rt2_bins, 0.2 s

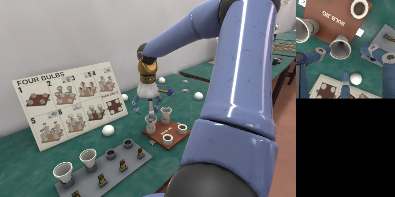R 463 -243 113, 0 0 -100, 0 100 0, 67, tips 0 -42 146, 36 20 146, -36 20 146. Base. Camera 24 125 491, 68 -57 -47, -65 -76 -2

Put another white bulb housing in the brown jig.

0 127 160 135 128 128 128 129 128 128 128 128 129 128 128 128 128 128 128 128
